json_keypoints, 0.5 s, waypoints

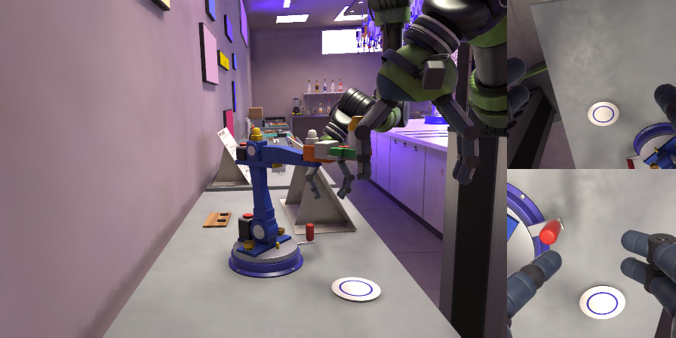R 380 -23 166, 1 0 -100, -98 18 -1, 46, tips 0 -32 145, 12 31 146, -12 30 146. L 487 461 320, 0 0 -100, 88 -47 0, 99, tips 0 59 145, 12 -57 147, -12 -57 147. Base. Camera 791 873 415, -22 -96 -18, -97 23 -4
{"right": {"points": [379.0, -23.5, 286.5, 412.0, -29.3, 166.7, 347.5, -17.1, 166.3], "thumb": [0.0, -32.2, 145.3], "index": [11.5, 30.9, 146.5], "middle": [-11.5, 30.2, 146.0]}, "left": {"points": [487.2, 461.1, 440.2, 539.7, 432.6, 320.3, 434.7, 488.7, 320.1], "thumb": [0.0, 58.9, 145.3], "index": [11.5, -57.3, 147.0], "middle": [-11.5, -57.2, 147.0]}, "base": [0.0, 0.0, 0.000]}

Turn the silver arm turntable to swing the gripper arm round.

{"right": {"points": [330.6, -24.4, 328.5, 362.6, -32.1, 208.5, 298.9, -15.9, 208.5], "thumb": [0.0, -32.1, 145.3], "index": [11.5, 31.0, 146.4], "middle": [-11.5, 30.3, 145.9]}, "left": {"points": [487.4, 461.2, 440.1, 540.1, 432.6, 320.3, 434.8, 488.9, 320.0], "thumb": [0.0, 59.1, 145.6], "index": [11.5, -57.6, 146.9], "middle": [-11.5, -57.5, 146.9]}, "base": [-0.2, 0.2, 0.000]}
